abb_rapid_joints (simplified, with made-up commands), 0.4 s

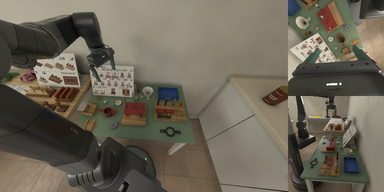R joints 51 13 83 0 85 -51, 263 -351 433, 0 0 -100, 0 100 0, 110. Torso joints 480. Base. Head -61 50. Camera -133 -68 766, 31 -56 -77, -88 -48 0
MoveAbsJ [50.7,12.7,82.8,0.0,84.6,-50.7], v10, fine, tool0;
g_MoveTo 110.0;
Set_torso [480.0];
Set_base [0.0,0.0,0.0];
Set_head [-61.1,50.4];

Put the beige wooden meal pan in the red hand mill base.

MoveAbsJ [50.7,12.6,82.4,0.0,85.0,-50.7], v50, fine, tool0;
Set_torso [464.9];
Set_base [-0.1,-0.2,0.0];
